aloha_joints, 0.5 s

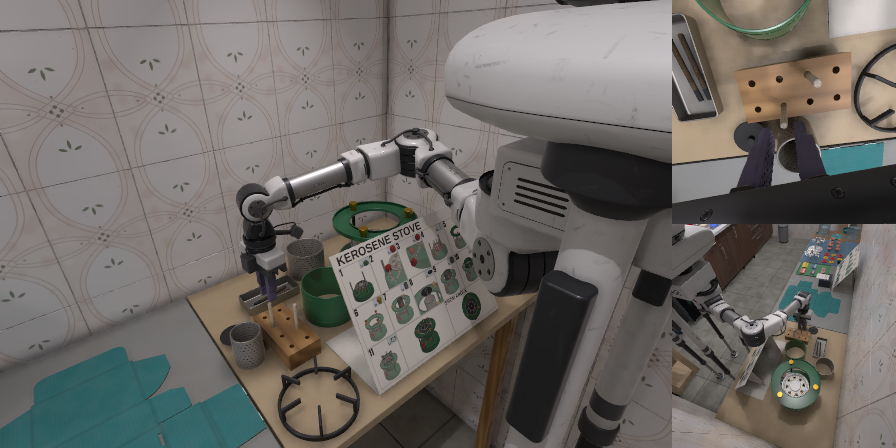R joints 29 98 -98 106 -84 80 -20, 691 194 147, 0 0 -100, -100 -10 0, 22. Torso joints 661. Base. Camera 21 462 671, 73 -51 -45, -59 -80 -5
[0.508, 1.712, -1.705, 1.846, -1.468, 1.400, -0.348, 0.20, 0.661, 0.000, 0.000, 0.000]

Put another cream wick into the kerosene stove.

[0.504, 1.702, -1.719, 1.842, -1.481, 1.391, -0.347, 0.20, 0.661, 0.000, 0.000, 0.000]
